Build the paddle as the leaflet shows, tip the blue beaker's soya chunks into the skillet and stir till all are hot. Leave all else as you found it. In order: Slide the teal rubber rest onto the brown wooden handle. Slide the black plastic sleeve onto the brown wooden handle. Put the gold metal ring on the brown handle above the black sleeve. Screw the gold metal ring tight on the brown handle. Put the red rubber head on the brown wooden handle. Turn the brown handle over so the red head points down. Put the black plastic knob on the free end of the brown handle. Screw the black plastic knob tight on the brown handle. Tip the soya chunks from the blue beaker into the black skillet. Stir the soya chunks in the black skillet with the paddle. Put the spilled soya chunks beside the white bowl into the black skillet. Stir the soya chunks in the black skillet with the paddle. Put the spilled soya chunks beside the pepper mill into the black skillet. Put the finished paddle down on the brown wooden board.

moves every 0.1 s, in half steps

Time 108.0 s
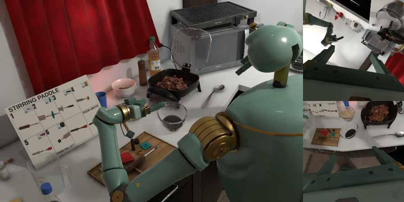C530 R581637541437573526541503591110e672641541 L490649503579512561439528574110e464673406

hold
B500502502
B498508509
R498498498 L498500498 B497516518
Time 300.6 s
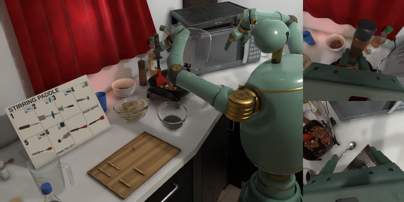C530 R600652638480587546591500540099e673627644 L494653650438556555567501575026e517644551

hold
hold
L500498498
L500498498500500498500
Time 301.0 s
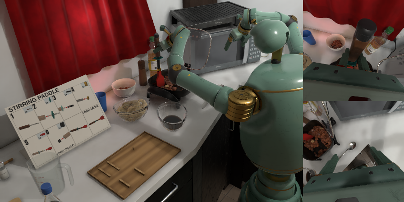C530 R600652637480587546591500541099e673627644 L494653650438556554566501575026e517644552

hold
L502498498
hold
hold
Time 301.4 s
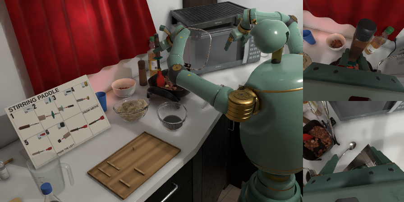C530 R600652637480587546591500540099e673627644 L494653650438557554566500575026e517644552

hold
hold
hold
hold
hold
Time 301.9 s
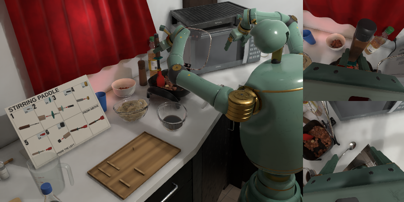C530 R600652637480587546591500540099e673627644 L494653650438557554566500575026e517644552

hold
hold
hold
hold
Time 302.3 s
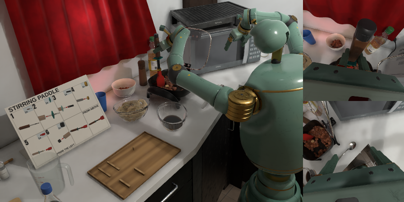C530 R600652637480587546591500540099e673627644 L494653650438557554566500575026e517644552

hold
hold
hold
hold
hold
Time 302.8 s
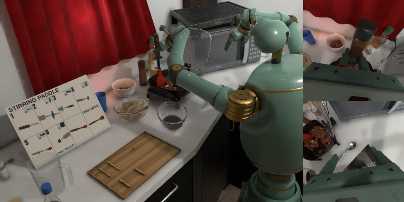C530 R600652637480587546591500540099e673627644 L494653650438557554566500575026e517644552

hold
hold
hold
hold
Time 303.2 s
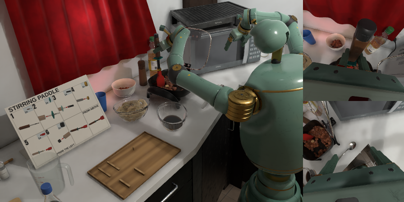C530 R600652637480587546591500540099e673627644 L494653650438557554566500575026e517644552

hold
hold
L514498514500506500500
L527498530500510500500
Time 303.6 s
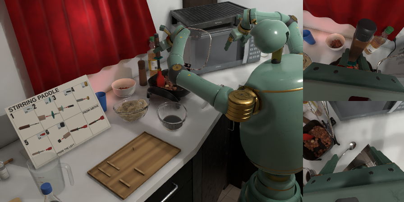C530 R600651637480587546591500540099e673627644 L495653651439557555567500574026e518644552

L533498537500512500500
L533498537500512500500
L533498535502512500500
L535496535502512500500
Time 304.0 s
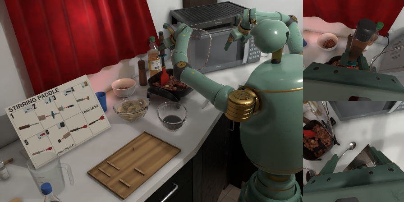C530 R600652637480587546591500540099e673627644 L502653659444557560574501568026e524643557

L535498535502512500500
L537498533502512500500
L540498523502514500500e512494508
L542496511502518500500
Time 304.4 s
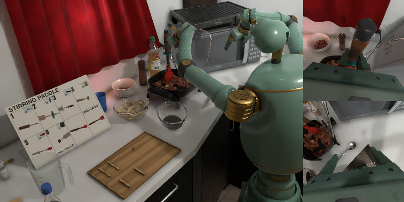C530 R600652638480587546591500540099e673627644 L510653666450557565580500561026e529643561

L540496497500526500500
L538496487500534498500
L536496479502536498500
L538498475500534500500
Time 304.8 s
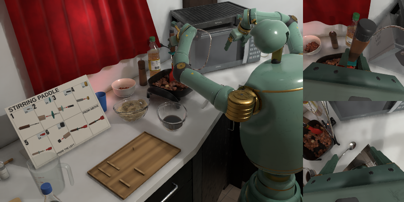C530 R600652638480587546591500541099e673627644 L518653664466557575591500541026e522645556

L539498469498526500500
L537500465498516500500
L535498465500502498500
L531498463500488498500
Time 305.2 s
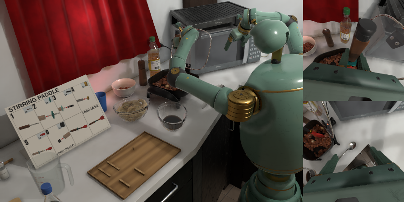C530 R600652637480587546591500541099e673627644 L525653658475557579596501529026e516647551

L527498462500476498500
L517498462498468498500
L495498464498474498500
L473498466500484498500e486488482
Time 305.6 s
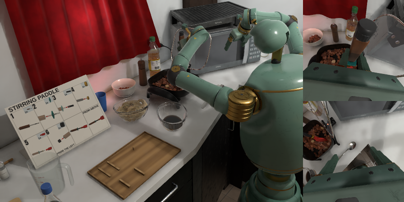C530 R600652638480587546591500540099e673627644 L529653650461557573588500547026e516645550

L459498469
L457498471498498500500
L458500475
L460498477
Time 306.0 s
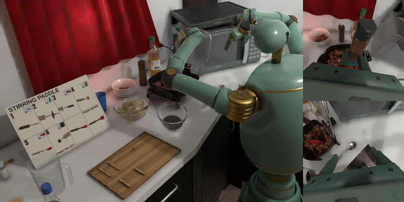C530 R600651637480587546591500541099e673627644 L520653644460557572587499549026e510645544

L458498475
L456500473
L458500475498502502500
L458500479498508502500
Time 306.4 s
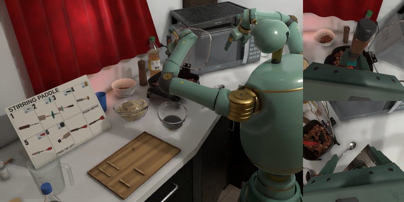C530 R600651637480587546591500541099e673627644 L511653639461557572587499549026e505647537

L462500489498520502500
L470496497500530502500
L478496500502536502500
L484496502502538502500
